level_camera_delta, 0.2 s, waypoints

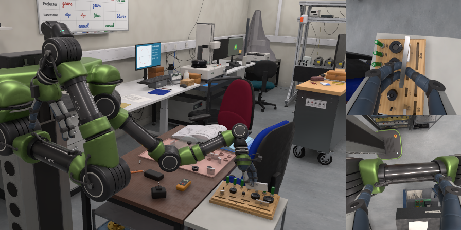R -342 325 883, 0 100 0, 88 0 -48, 126, tips 0 -75 146, 12 74 147, -12 74 147. L 382 723 1332, 42 91 -3, -45 18 -87, 3, tips 0 11 145, 12 -9 147, -12 -9 146. Base. Camera 1586, 1 29 96, 100 -3 0

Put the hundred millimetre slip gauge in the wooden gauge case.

R500500500500500500500 L508539459501494508497t500477487i500521489m500520490 B500500500
